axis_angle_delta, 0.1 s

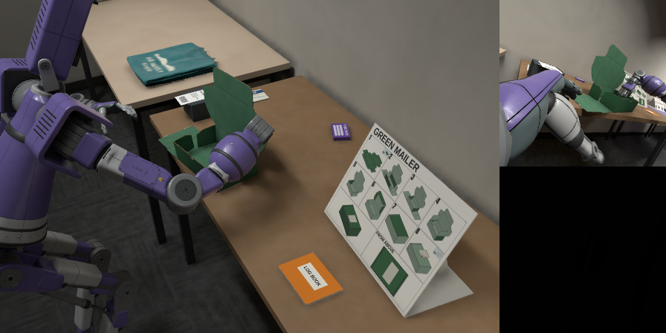R 511 -281 817, -2 0 -100, -4 100 0, 3, tips 14 39 124, 19 58 125, 4 57 124, -13 56 121. L 379 255 830, -11 -92 -38, -90 25 -36, 96, tips 15 12 123, 21 -106 124, 4 -106 125, -12 -107 121. Base. Camera -275 -1450 1818, 48 67 -57, 78 -62 -7

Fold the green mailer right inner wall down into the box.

right position: 0.6 0.5 0.0; rotation: 0.00 0.00 1.00 2.0; gripper: 0.0; thumb: 0.2 3.4 -1.8; index: 0.1 -2.4 -1.2; middle: 0.1 -1.1 -0.6; ring: 0.1 -0.2 -0.1
left position: -0.1 -0.3 -0.6; rotation: -0.74 0.46 0.49 4.1; thumb: 0.0 0.0 0.0; index: 0.0 0.1 0.0; middle: 0.0 0.1 0.0; ring: 0.0 0.0 0.0
base: 0.0 0.0 0.0
